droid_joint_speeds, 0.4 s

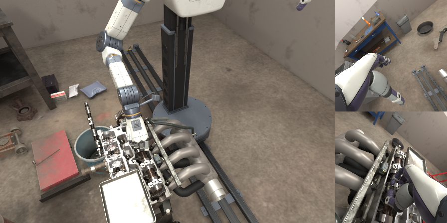R joints -16 34 8 98 30 -48 7, 434 -443 736, 0 -1 -100, 99 -13 0, 4, tips 17 33 106, 19 59 108, 6 43 64, -10 40 58, -22 40 52. L joints 88 3 -49 77 40 -110 50, 624 -14 1259, 0 0 -100, -100 0 0, 96, tips 15 12 123, 21 -106 124, 4 -106 125, -13 -107 122, -28 -104 102. Torso joints 750. Base. Camera 921 -562 1474, -61 29 -74, 44 90 -1

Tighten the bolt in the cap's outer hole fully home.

[0.31, 0.62, -0.53, -0.54, 1.97, 0.04, -2.31, 0.96, 0.000, 0.000, 0.000, -0.002, 0.003, 0.000, 0.000, -0.001, 0.017, 0.001, -0.001, 0.017, 0.000, -0.003, 0.011, 0.00, -0.01, 0.00, 0.00, 0.00, 0.00, 0.01, 0.00, 0.000, 0.000, 0.000, 0.000, 0.000, 0.000, 0.000, 0.000, 0.000, 0.000, 0.000, 0.000, 0.000, 0.000, 0.000, 0.001, 0.000, 0.000, 0.000]
